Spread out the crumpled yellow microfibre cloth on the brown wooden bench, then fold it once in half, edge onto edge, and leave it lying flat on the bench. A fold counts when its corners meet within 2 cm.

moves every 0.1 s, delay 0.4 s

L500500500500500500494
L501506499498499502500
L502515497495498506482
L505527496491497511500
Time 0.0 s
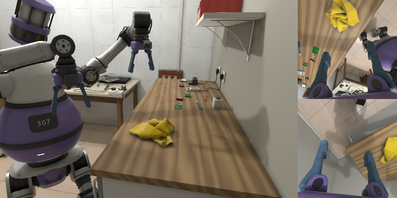C519 R432564405500600500583500556100e359528379 L491540469500600500417500444100e471502544

L507539494487496516486
L508546493484495519500
L509547493483495519485
L507540493485496516500
L505529495490496512500e510556506
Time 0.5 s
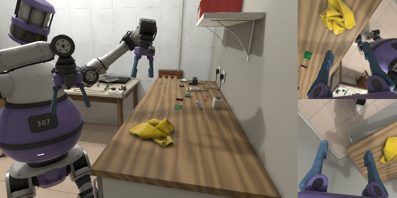C519 R432564405500600500583500556100e359528379 L493552467484598487421480442069e478515549

L502522495493498509500e503531504
L502519495493499508500e496500506
L503520497493498508488e493485507
L506528496490496511500e495490505
L508536494487495515494
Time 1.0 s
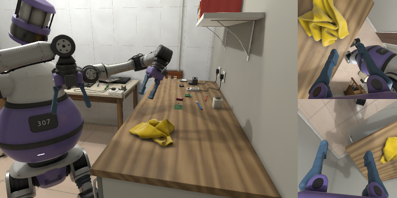C519 R432564405500600500583500556100e359528379 L496571464460584463436445446054e485545554

L508534495488495514500
L506525497491497510500
L503512498496498505500
L500504499
L500501500500500500500
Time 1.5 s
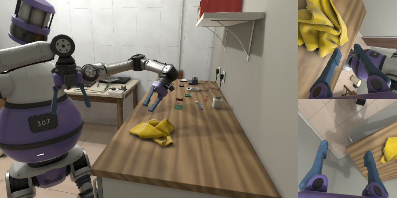C519 R432564405500600500583500556100e359528379 L499587461446564445455423455036e483543556

hold
hold
L495505497
L491511493
L489515491
